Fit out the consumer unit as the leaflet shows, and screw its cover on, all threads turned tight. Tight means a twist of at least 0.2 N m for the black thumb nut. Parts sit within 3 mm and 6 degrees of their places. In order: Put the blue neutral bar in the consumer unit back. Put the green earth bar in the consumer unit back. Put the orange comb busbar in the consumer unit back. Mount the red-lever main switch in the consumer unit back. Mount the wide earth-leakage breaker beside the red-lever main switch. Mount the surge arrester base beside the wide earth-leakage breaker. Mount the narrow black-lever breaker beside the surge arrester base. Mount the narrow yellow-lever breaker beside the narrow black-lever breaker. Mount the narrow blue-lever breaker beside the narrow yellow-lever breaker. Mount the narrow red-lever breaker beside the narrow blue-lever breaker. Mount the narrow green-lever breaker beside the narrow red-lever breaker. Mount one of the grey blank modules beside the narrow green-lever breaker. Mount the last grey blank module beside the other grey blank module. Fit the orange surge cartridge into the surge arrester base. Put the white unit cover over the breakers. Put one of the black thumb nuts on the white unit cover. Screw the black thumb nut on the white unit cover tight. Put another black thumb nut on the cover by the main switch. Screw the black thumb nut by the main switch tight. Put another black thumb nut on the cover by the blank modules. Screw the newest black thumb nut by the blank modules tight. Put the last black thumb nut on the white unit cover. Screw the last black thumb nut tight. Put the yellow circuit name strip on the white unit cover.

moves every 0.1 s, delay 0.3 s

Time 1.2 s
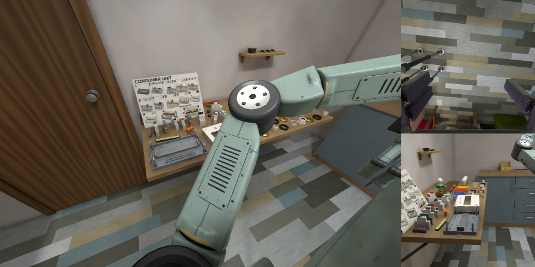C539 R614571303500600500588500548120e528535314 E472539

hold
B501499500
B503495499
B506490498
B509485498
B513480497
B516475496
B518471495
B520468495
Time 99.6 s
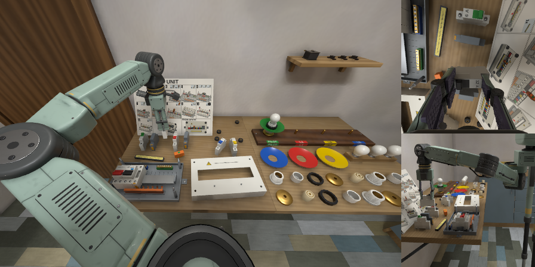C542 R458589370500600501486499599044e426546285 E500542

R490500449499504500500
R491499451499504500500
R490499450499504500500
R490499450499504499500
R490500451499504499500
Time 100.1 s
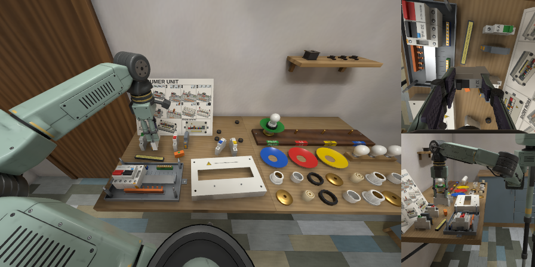C542 R453588345500600501493499600044e418547260 E500542

R490502455499504500500e498509455
R492511471
R495521489
R497528500
R497529501
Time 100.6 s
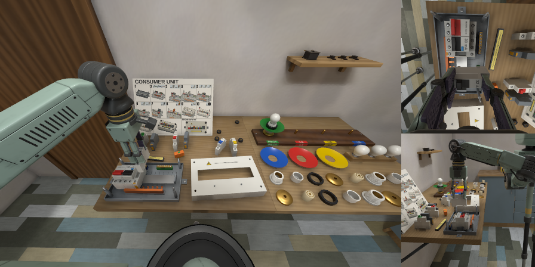C542 R447590320500600501500499600044e416552238 E500542

R498523500
R499519500
R500517500
R501516500
R501510500
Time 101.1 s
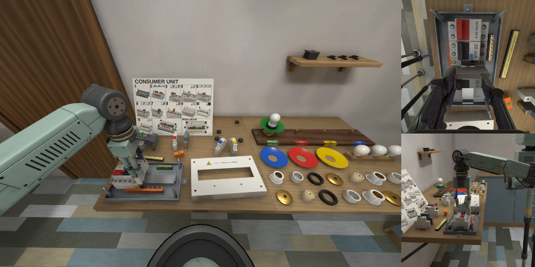C542 R446602319500600500500500600044e414559236 E500542

hold
hold
hold
R498499500
R497499499
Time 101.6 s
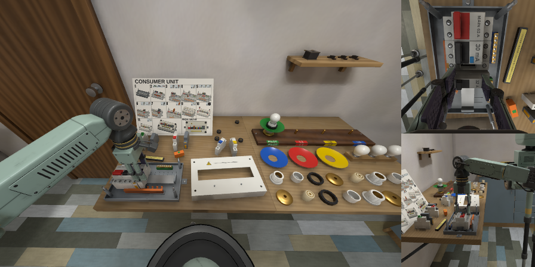C542 R446607319500600501500499600044e413561236 E500542

R498500499
R499501500
R500503500
R500505500
R500506500
R500505500
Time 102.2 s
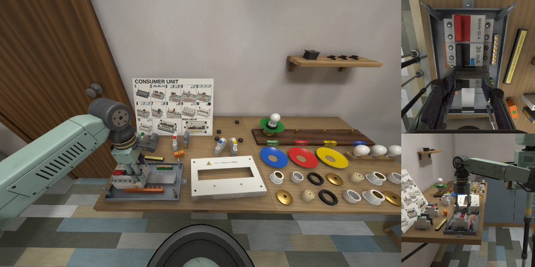C542 R446608319500600500500500600044e413561236 E500542

R500505500
R500505500
R500506500
hold
hold
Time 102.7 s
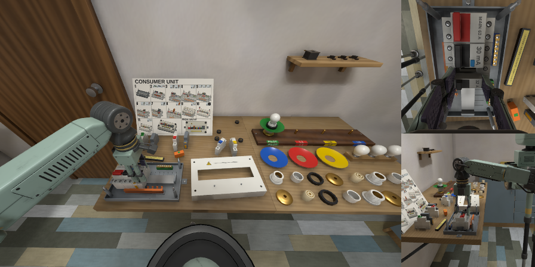C542 R445610319500600501500499600044e413562236 E500542

R500501500
R500496500
R500495500
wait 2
R500495500500500500514
R500495500500500500512
hold
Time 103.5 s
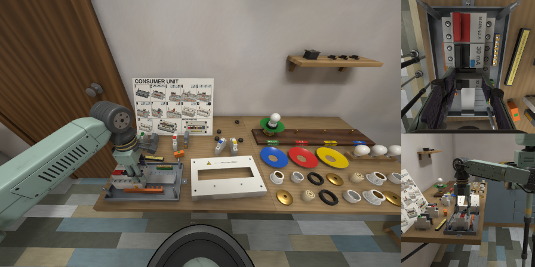C542 R446609319500600501500499600045e413562235 E500542

hold
R500492500
R501475500
R501471500
R500484500
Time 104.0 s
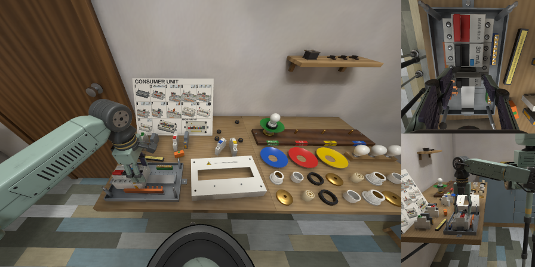C542 R446607319500600501500499600056e413561236 E500542

hold
hold
hold
hold
R519500508500500500505
R537499515
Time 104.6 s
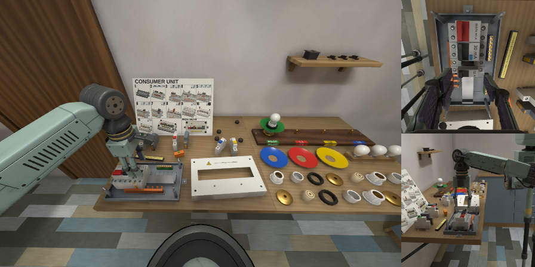C542 R446599319500600501500499600056e414557236 E500542

R545499519500499500500
R544499519500499500497e505482538
R543499519500499499500
R543499519500499499500
R543500519
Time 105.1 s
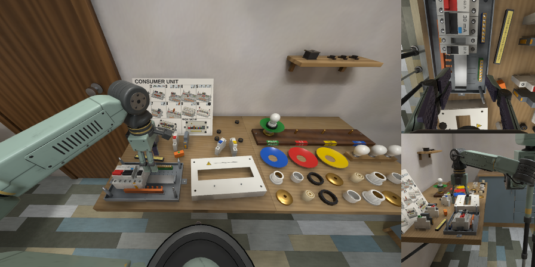C542 R465599328499600500499500600058e415552251 E500542

R544500520500499500500
R545500521e515497547
R543500519501499499500e515506547
R543501519501499499500
R544501519
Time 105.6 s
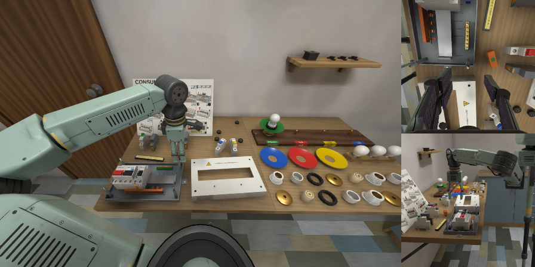C542 R485599337499600500497500600058e422546274 E500542

R544500520500499500500e525502544
R542499519e525511544
R543500519501499499500
R544501520501499499500
R544501520501499500500
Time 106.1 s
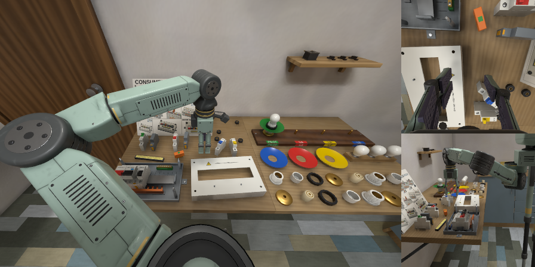C542 R508599347500600499496501600058e434548298 E500542

R544500521
R544499521501499500500
R542499519
R531508513
R516519507
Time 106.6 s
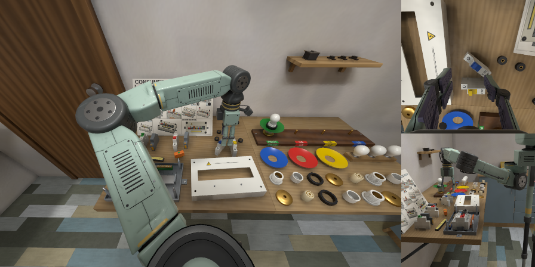C542 R534599360500600500493500600058e453546316 E500542

R506528503
R502531500
R500526499
R500516499
hold
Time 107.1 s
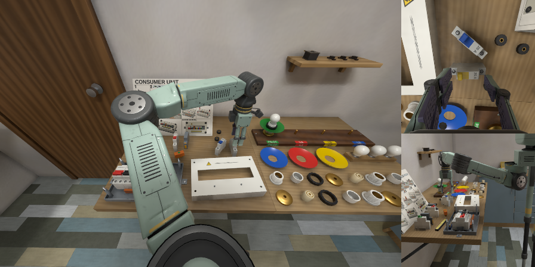C542 R541611362500600500494500600058e460550322 E500542

hold
R499500500
hold
hold
hold
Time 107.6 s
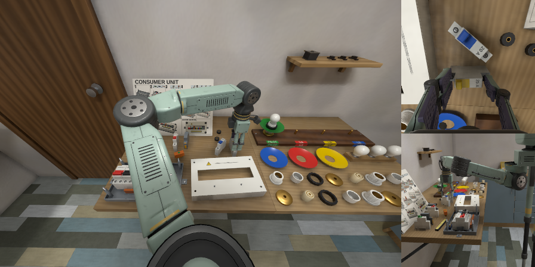C542 R541614362500600501494499600058e459552322 E500542

R500500499500500500460
R499500499500500500460
R499500499500500500460
R499500500500500500460
R500501500500500500460
R500501500500500500490
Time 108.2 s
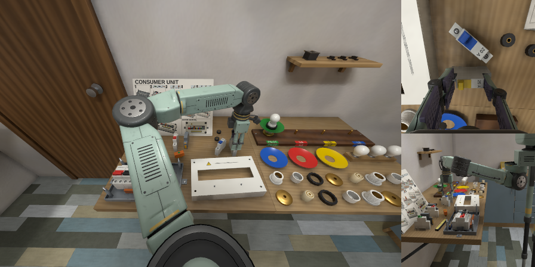C542 R540614362500600501493499600045e459552322 E500542

R500501500500500500490
R500501500500500500490
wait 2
R500486500
R500471499
R500460497
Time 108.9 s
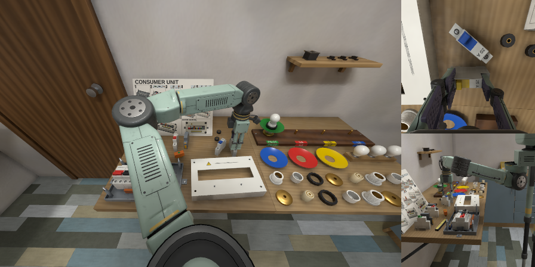C542 R540614362500600501493499600044e459552322 E500542

R499458496
R500457496
R497460495
R482475488
R464492482
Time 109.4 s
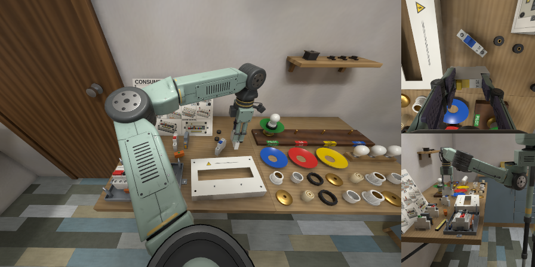C542 R540595360500600501493499600044e460544319 E500542

R454500479499501500500
R453500479
R454499480499501500500
R455499480
R454500480500501501500
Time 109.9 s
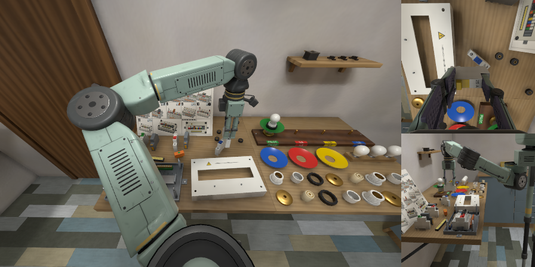C542 R523588351500600501494499600044e445542307 E500542

R453500479500502501500
R455500480
R454500480499501500500
R454500479499501500500
R453501478e480502450
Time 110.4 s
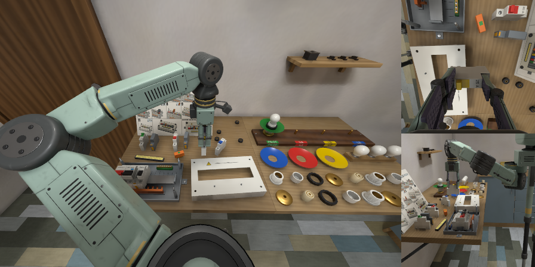C542 R499588341500600501497499600044e427547288 E500542

R454502478499501501500
R454500478e488498447
R454499478500502500500e491497447
R452498477e493500447
R453499477e498498448
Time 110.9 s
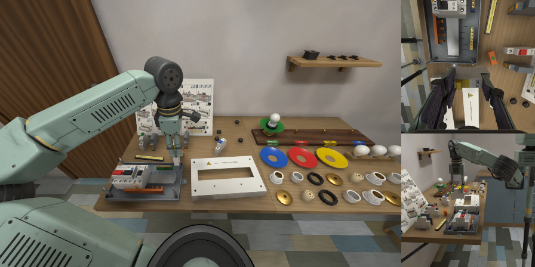C542 R475588329500600501498499600044e417550263 E500542

R456503480499501501500e501501456
R471509488
R488517497
R496522502
R497523502500500500500
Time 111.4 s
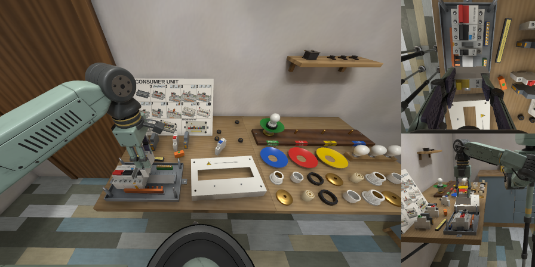C542 R452590318500600500501500600044e416551239 E500542

R498521501
R499518500
R500516499
R500514500
R500509500
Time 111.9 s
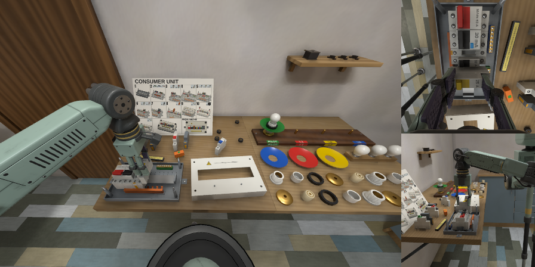C542 R451600319500600500501500600044e414557238 E500542

hold
hold
hold
R499505500
R498509500
R498508501
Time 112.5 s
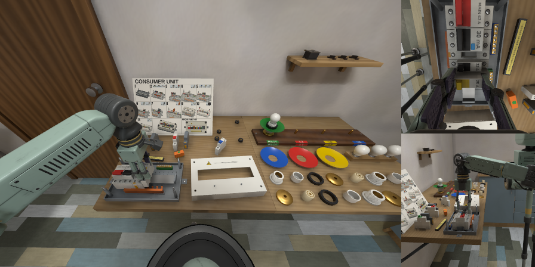C542 R451604319500600500501500600044e413560238 E500542

R499504502
R500502501
R500502500
R500504500
R500505500
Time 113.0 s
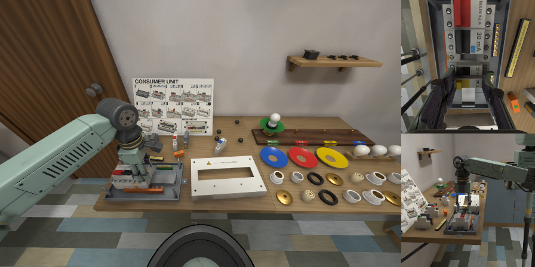C542 R450608319500600500501500600044e413561238 E500542

R500505500
R499506500
R499505500
R500507500
hold
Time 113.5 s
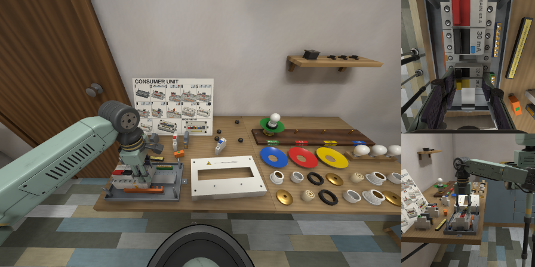C542 R450610319500600500501500600044e413562238 E500542

hold
R500502500
R500498500
R500497500
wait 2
R500497500500500500515
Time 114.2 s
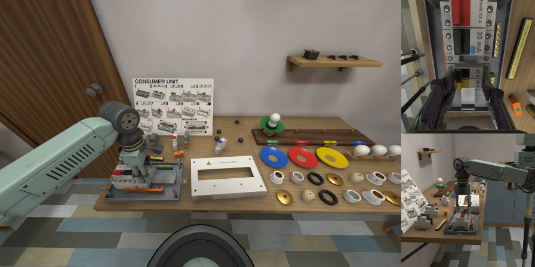C542 R450610319500600501500499600044e413562237 E500542

R500497500500500500512
R500499500
hold
R500491500
R500474500
R501470500
